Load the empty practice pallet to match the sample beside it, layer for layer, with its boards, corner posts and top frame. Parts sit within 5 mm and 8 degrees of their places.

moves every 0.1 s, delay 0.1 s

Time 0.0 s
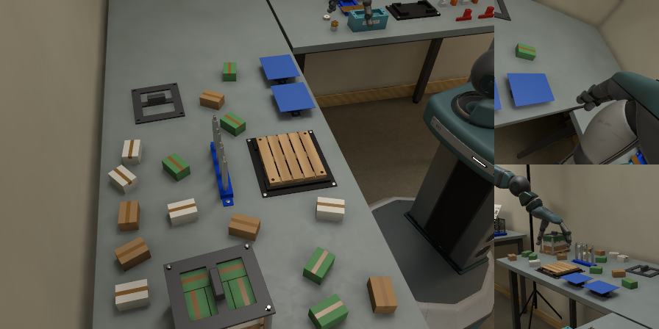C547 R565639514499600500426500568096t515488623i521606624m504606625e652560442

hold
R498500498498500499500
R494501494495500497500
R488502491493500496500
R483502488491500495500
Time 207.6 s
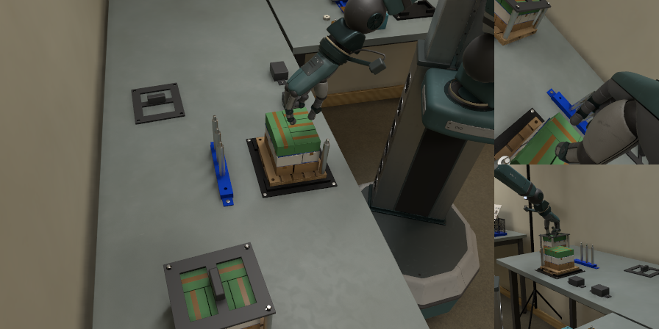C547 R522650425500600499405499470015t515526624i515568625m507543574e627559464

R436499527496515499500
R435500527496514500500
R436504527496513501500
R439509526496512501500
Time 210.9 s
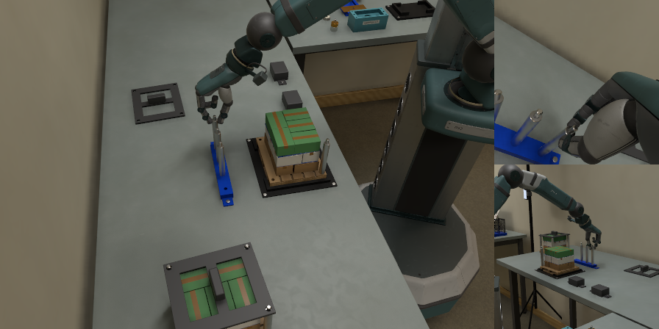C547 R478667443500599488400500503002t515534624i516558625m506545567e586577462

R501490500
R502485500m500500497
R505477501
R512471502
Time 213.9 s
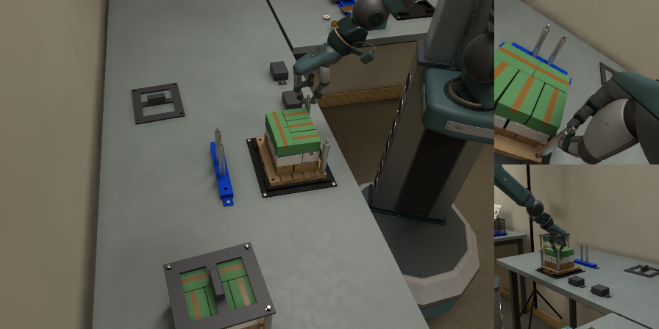C547 R533661454499599489400500506002t515534624i516558625m506545564e634558468

R500502500
R500502500
hold
R500502500
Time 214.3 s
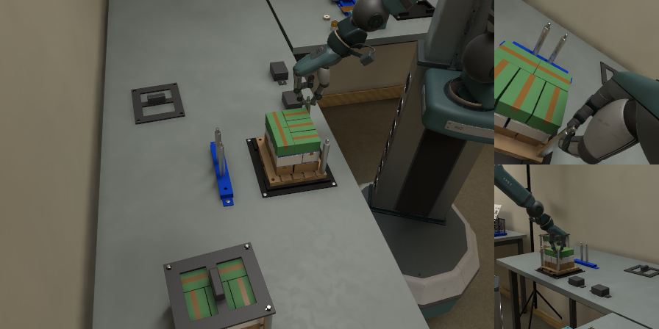C547 R533662454499599489400500506002t515534624i516558625m506545564e633558468

R500502500
R500502500
R500503499
R500504499
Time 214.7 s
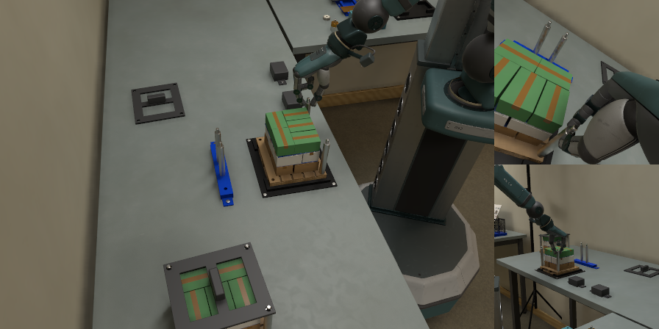C547 R533663454499599489400500506002t515534624i516558625m506545564e633558468

R500504500
Rt501505499i501495499
R500501500t499500500i500499500
Rt500498500i500502500
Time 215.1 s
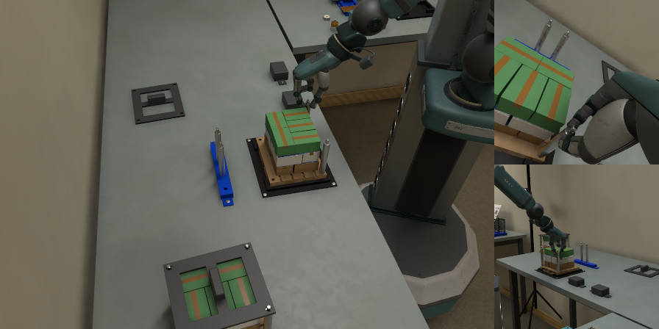C547 R533665454499599489400500506003t515534624i516559625m506545564e632558468

Rt500496500i499504500
hold
Ri500503500m500500501
Rt500498500i500502500m500500502
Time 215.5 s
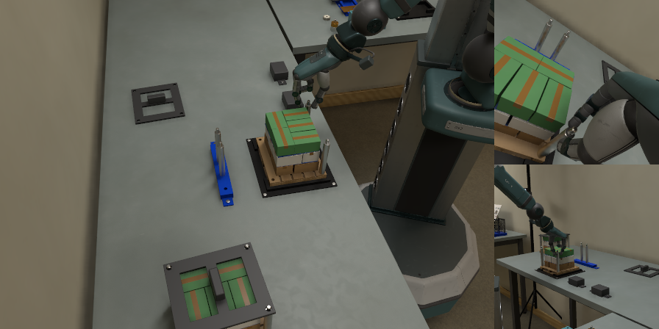C547 R533665454499599489400500506008t515530624i515562625m506545564e632558468

Ri500502500m500499507
Rm500500505
Rm500500503
Rm500500502
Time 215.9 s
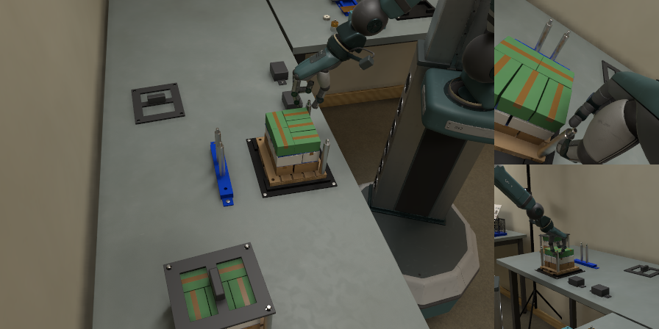C547 R533665454499599489400500506011t515529624i515565625m506544570e632558468

Rm500500502
Rm500500502
R500494500m500500502
R500483500m500500502
R497473498t500497500i500503500m500500502
R490466493499500501500m500500502
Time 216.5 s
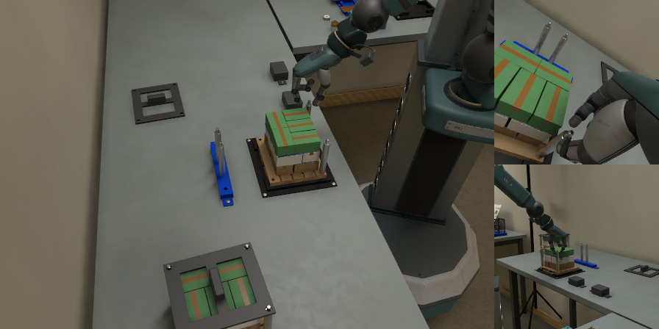C547 R533661454499599489400500506011t515529624i515565625m506544572e634558468

R476472485497501501500t500497500
R460485475495501501500
R448497467494502501500
R445501465493503501500
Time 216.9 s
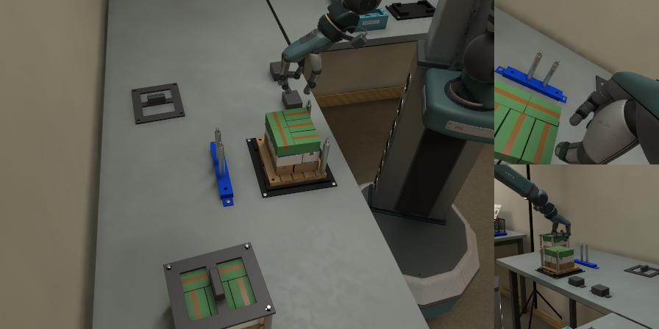C547 R523650448498599485400499507015t515525624i515568625m506544574e630558468

R446501465493503501500
R447500464493504502500
R448503465493504502500
R450508467493504502500
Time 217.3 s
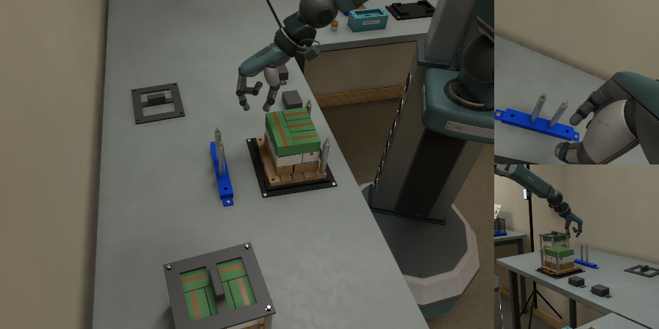C547 R499650433497597475401500512016t515525624i515568625m506544574e609564462

R461516474494503501500
R479525485497502501500
R493523494
hold
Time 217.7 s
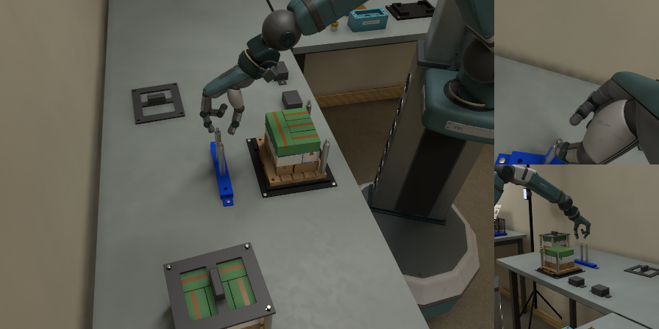C547 R482657422495595468401500516016t515525624i515568625m506544574e593573457

R500503500
hold
hold
R500508500
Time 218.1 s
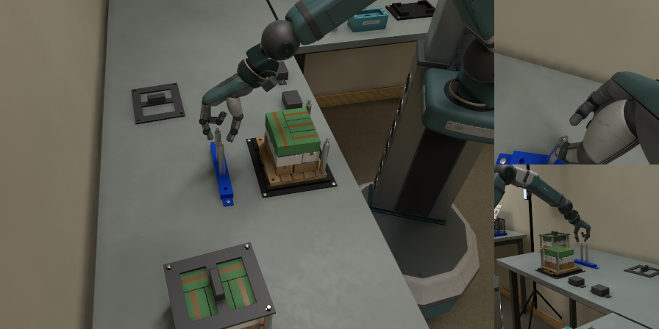C547 R482660421494594468401500516016t515525624i515568625m506544574e591574457

R500515500
R500516500t500504499i500496499m500500499
R500512500t500505500i500495500m499500500
R500507500m500500501
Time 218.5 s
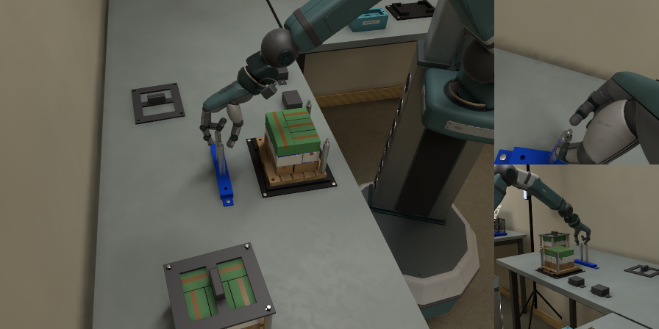C547 R482665421494594468401500516014t515526624i516567625m506544574e590575456

R500504500i500497501m500500501
Rt500499500i500499500
Rt500504499i500494498m500500499
Rt500503500i500494499
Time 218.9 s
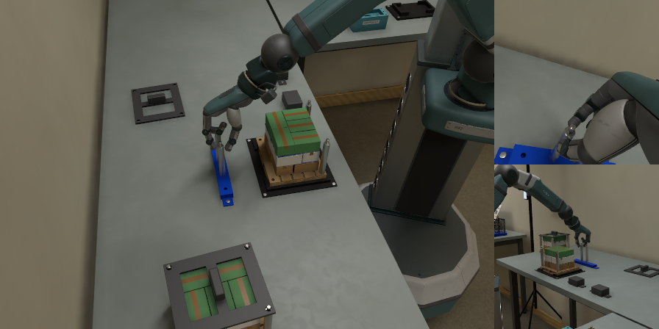C547 R482667421494594468401499516008t515530624i516563626m506544575e589576456

Ri500496500
Rt500498501i500502501
Rt500503499i500499499
Rt501507498i501494498m500500497
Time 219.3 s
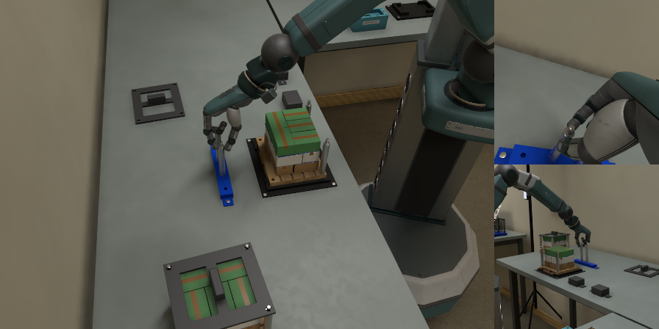C547 R482667421494594468401499516006t515531624i516559625m506544574e589576456

Rt501511497i502490497
Rm500500497
Rm500500497
Ri501491497m500500497
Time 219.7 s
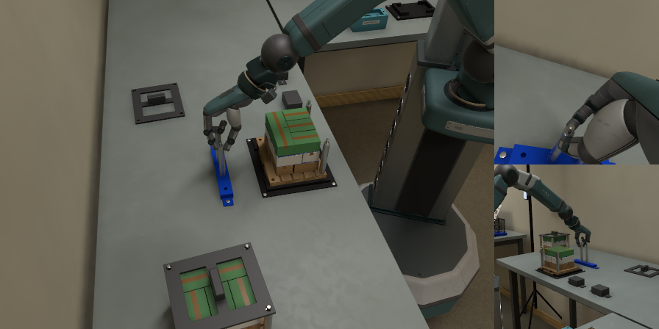C547 R482667421494594468401500516002t515533624i517557625m506544570e589576456

Rm500500497
Rm500500497
hold
Rm500500497
R501500500
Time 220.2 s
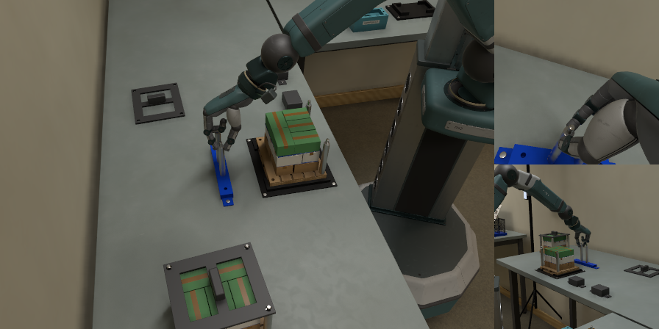C547 R482667421494594468401499516002t515533624i516557625m506544566e589576456

hold
Rm500501498
hold
hold
R500497499
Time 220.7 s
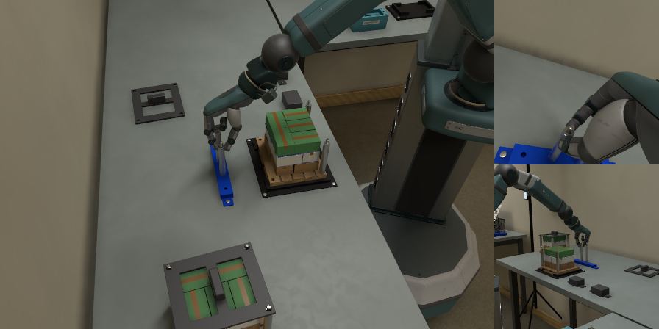C547 R482667421494594468401499516003t515533624i516557625m507545563e589576456

R500494499
R500490500
R501486500
R505481499500500500500
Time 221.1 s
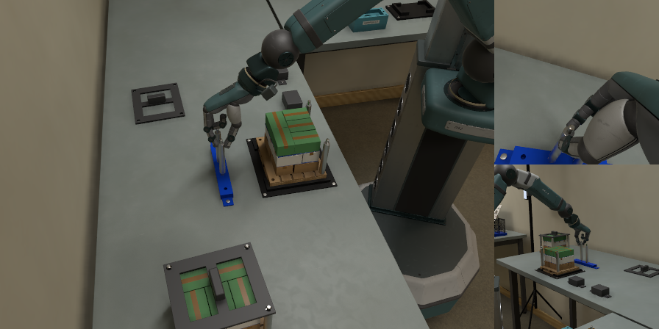C547 R482664421494594468401500516003t515533624i516557625m507545563e590575456

R512479497500499500500
R527485494500498500500
R542492490500496500500
R549496488500495500500
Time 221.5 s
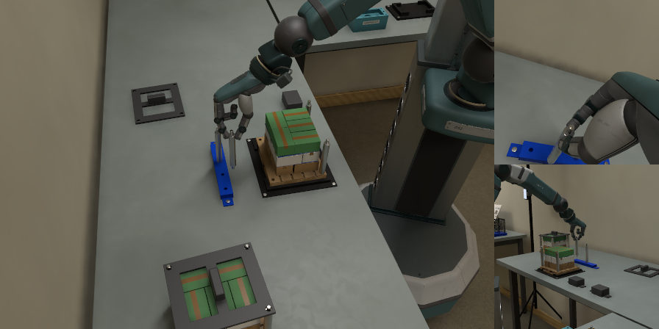C547 R491657419495594467401499514003t515533624i516557625m507545563e597570457

R548499488500495500500
R537505490500496499500
R526509493500497499500
R514510496
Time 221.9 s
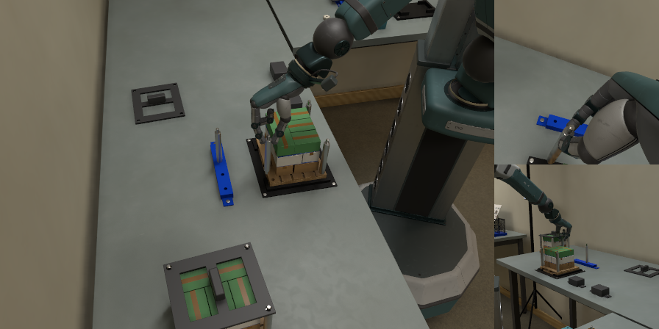C547 R509657415496594467400499507003t515533624i516557625m507545563e610564459

R506508500
R502505501
hold
R500501500
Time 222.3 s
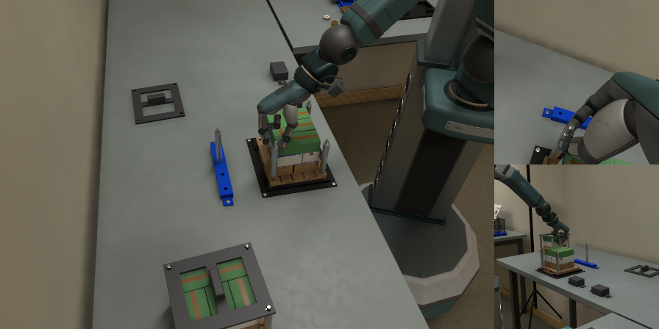C547 R511660415497594467400499507003t515533624i516557625m507545563e611563459

hold
hold
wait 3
R500501500
R500502500
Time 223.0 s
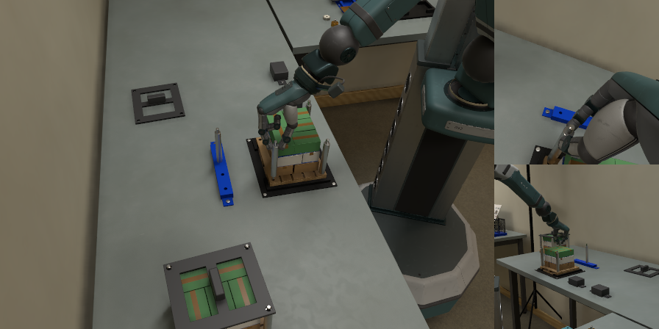C547 R511661415497594467400499507003t515533624i516557625m507545563e611564459

R500502500
R500502500
hold
R500502500
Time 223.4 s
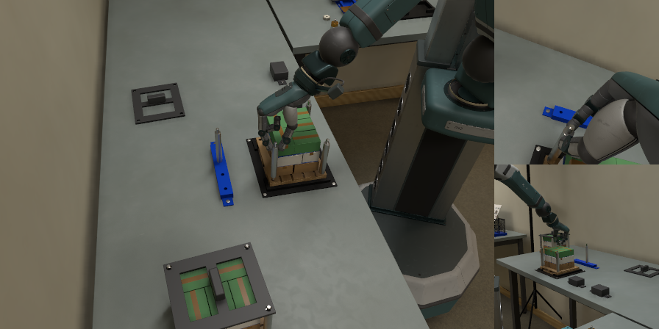C547 R511662415497594467400499507003t515533624i516557625m507545563e611564458

R500502500
R500502500
R500502500
R500503500
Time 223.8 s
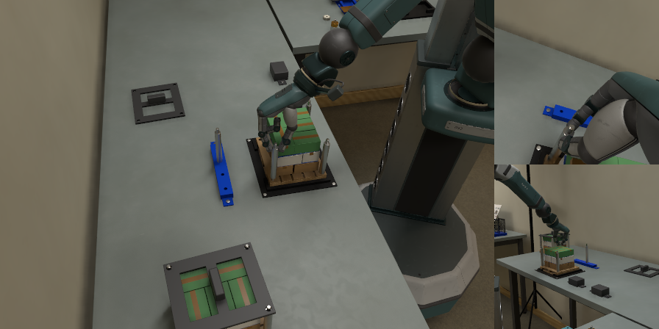C547 R511662415497594467400499507003t515533624i516557625m507545563e610564458

R500503500
R500503500
R500503500t502507498i501494498
R500502500t500502499i500498499
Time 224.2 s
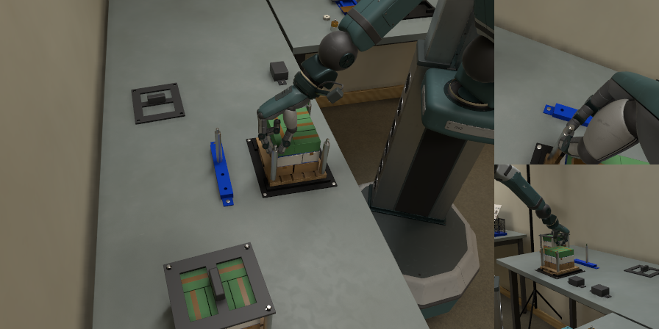C547 R511664415497594467400499507003t515533624i516557625m507545563e609564458

Rt500499500i500501500
Rt500497500i500503500
Rt500496500i500504500
Rt500497500
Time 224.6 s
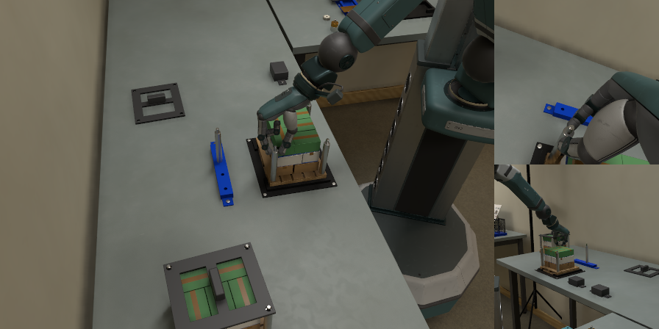C547 R511664415497594467400499507006t515531624i516559625m507545563e609564458

Rt500499500i499504500m500499504
hold
Rm500499508
Rt500499500i500501500m500500505
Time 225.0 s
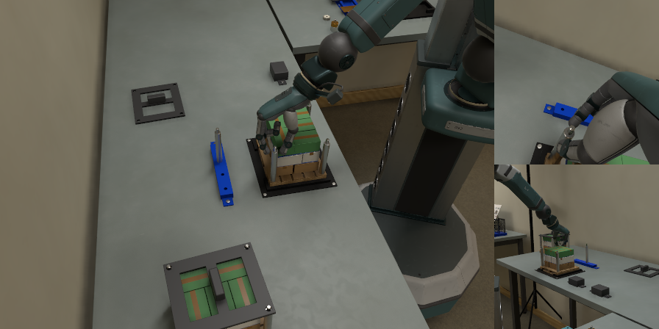C547 R511664415497594467400499507010t515529624i516564625m507544566e609564458

Rm500501504
Rm500500502
Rm500500502
R500498500m500500502
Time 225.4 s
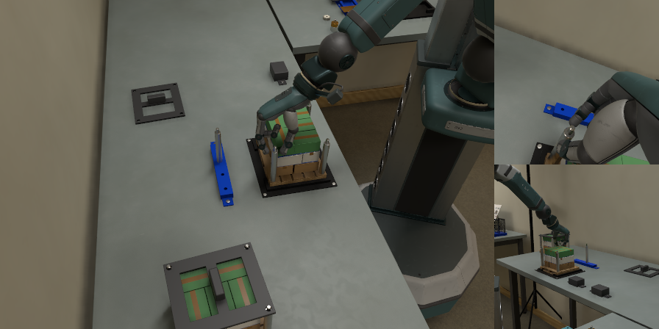C547 R511664415497594467400499507011t515528624i516565625m507544572e609564458

R500489501m500500502
R499479501501499500500t500497501i499503501
R493473503504496501500
R485472506508493502500
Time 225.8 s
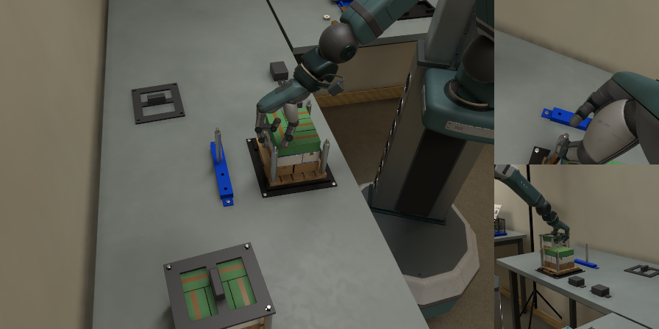C547 R511658415497595468400499505014t515527624i515567626m507544574e611563459

R474481511513487503500t500499500i500501500
R464492515519482505500
R460499517521479505500
R460502518521479505500
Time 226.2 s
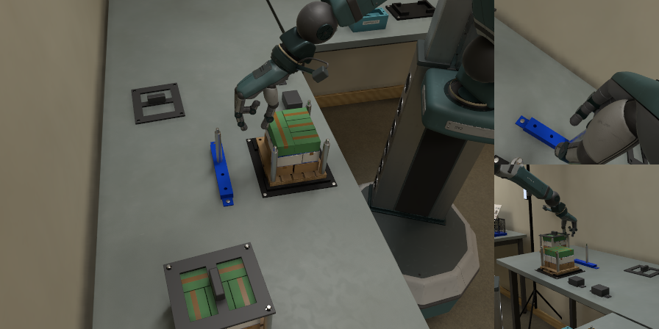C547 R498651421496599490402495482016t515525625i515568626m507544574e607565459

R463505519520480505500
R466510517518481504500
R476517513513486503500
R487521507507492502500
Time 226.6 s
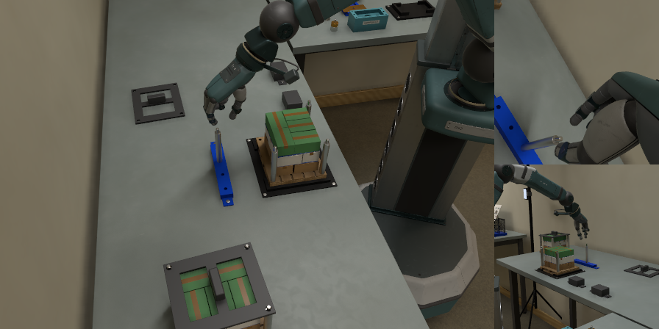C547 R482655430490598516412499453016t515525625i515568626m507544574e594572457

R495514503
hold
hold
hold
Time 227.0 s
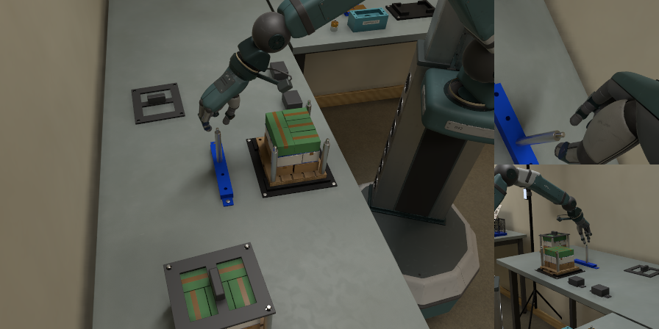C547 R480660431488597520414500449016t515525625i515568626m507544574e590575457

R500507500
R499515500t500502500i500497500
R499516500t501506499i501493499m500500499
R500512500t500505500i500494500m499500500
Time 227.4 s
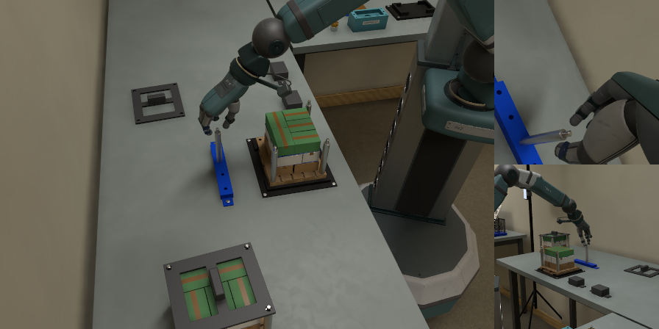C547 R480664431488597520414500450014t515526625i515567626m507544574e589576457

R500507500t500501500i500498500
R500504500t500504499i500495499m500500499
Rt500501500i500498500m500500501
Rt500504499i501495499m500500499
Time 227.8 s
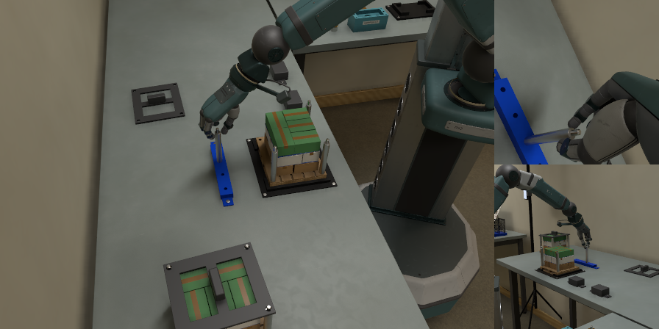C547 R480667431488597520414500450006t515531624i516560625m506544573e587577457

Rt499500500i500499500m500500501
Rt500504499i501495498m500500499
Rt501508498i501492497m500500497
Rt501510497i501491497
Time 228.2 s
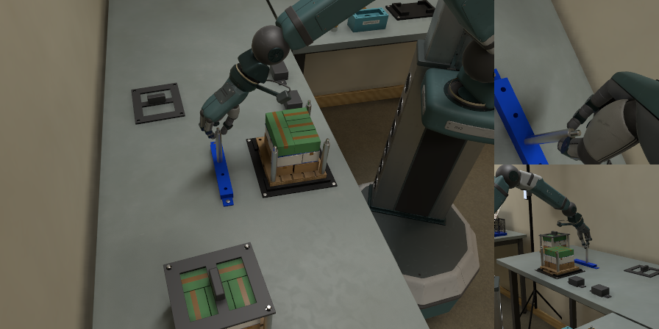C547 R480667431488597520414500450004t515532624i516558625m506544573e587577457

Rt501509498m500500497
Rm500500497
Rm500500497
Rm500500497
hold
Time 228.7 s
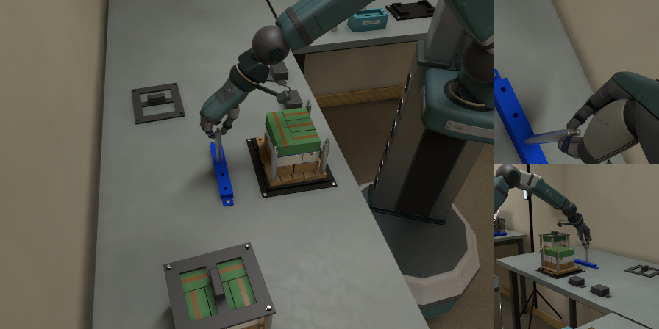C547 R480667431488597520414500450003t515533624i516557625m506544568e587577457

Rm500500497
R500498500
R500495500m500500497
R500490500
R501485500
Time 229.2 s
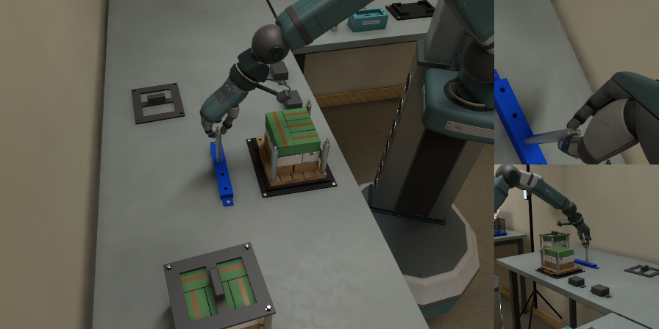C547 R480666431488597520414500450003t515533624i516557625m506544565e587577457

R504480503m500501499
R510479507
R524484516500502500500
R536490525500503500500
